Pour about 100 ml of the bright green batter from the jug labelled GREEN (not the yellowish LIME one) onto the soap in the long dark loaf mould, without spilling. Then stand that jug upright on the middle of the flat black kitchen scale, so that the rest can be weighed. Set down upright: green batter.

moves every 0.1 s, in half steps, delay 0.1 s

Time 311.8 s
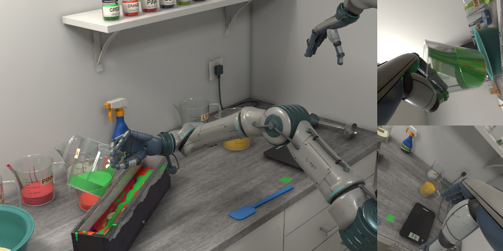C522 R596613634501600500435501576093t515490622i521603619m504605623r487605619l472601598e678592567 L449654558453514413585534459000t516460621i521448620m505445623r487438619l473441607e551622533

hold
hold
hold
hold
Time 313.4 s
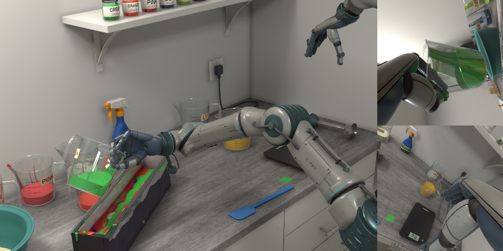C522 R596613634501600500435501576093t515490622i521603619m504605623r487605619l472601598e678592567 L449654558453514413585534459000t516460621i521448620m505445623r487438619l473441607e551622533

hold
hold
hold
hold
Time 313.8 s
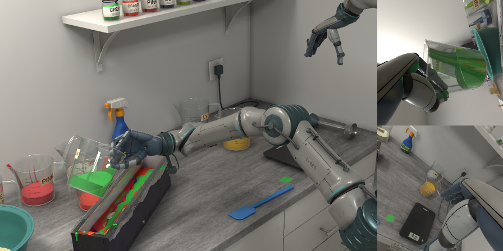C522 R596613634501600500435501576093t515490622i521603619m504605623r487605619l472601598e678592567 L449654558453514413585534459000t516460621i521448620m505445623r488438619l473441607e551622533

hold
hold
hold
hold
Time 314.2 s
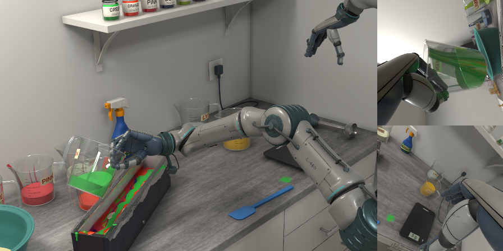C522 R596613634501600500435501576093t515490622i521603619m504605623r487605619l472601598e678592567 L449654558453514413585534459000t516460621i521448620m505445623r488438619l473441607e551622533

hold
hold
hold
hold
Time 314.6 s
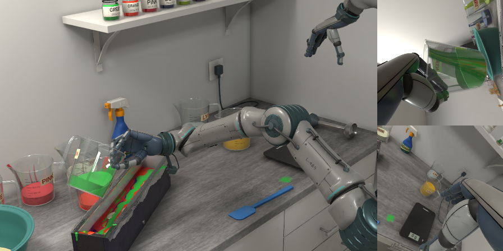C522 R596613634501600500435501576093t515490622i521603619m504605623r487605619l472601598e678592567 L449654558453514413585534459000t516460621i521448620m505445623r488438619l473441607e551622533

hold
Li499509496m500511494
hold
hold
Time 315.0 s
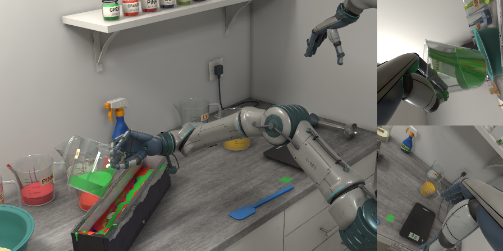C522 R596613634501600500435501576093t515490622i521603619m504605623r487605619l472601598e678592567 L449654558453514413585534459000t516460621i521448620m505445622r488438619l473441607e551622533

hold
hold
hold
hold
